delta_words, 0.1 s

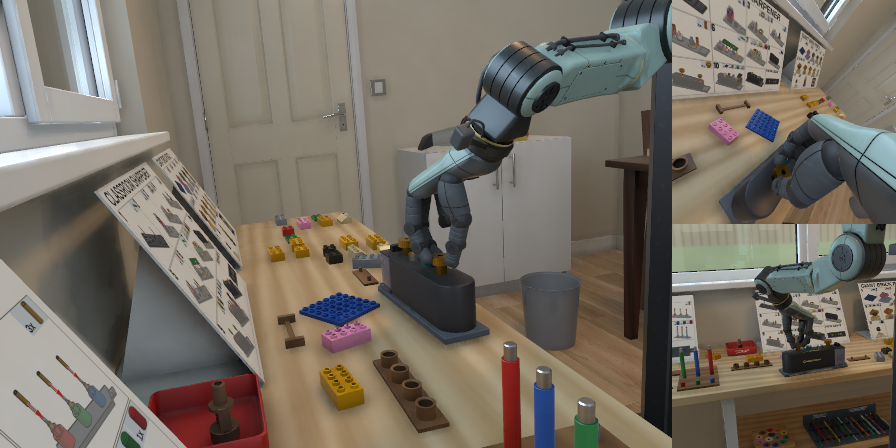R 132 215 728, -1 100 0, -59 0 80, 16, tips 18 39 148, 31 74 149, 8 76 149, -13 52 67. Base. Camera 325, -2 21 98, 100 9 0

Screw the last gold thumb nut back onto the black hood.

R left 1 away 1 cw 4 close 15t508536485i497486495m500482492r500499500 B500500500
